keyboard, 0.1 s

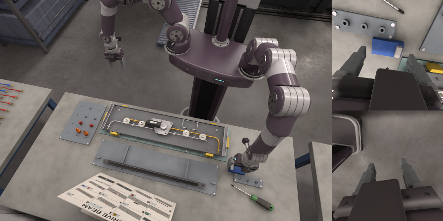R -314 853 814, 0 100 1, -99 0 11, 58. L 341 965 230, 0 100 2, -97 0 24, 94. Base. Camera 1015, -2 87 50, 100 2 0

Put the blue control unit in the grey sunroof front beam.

L> f9
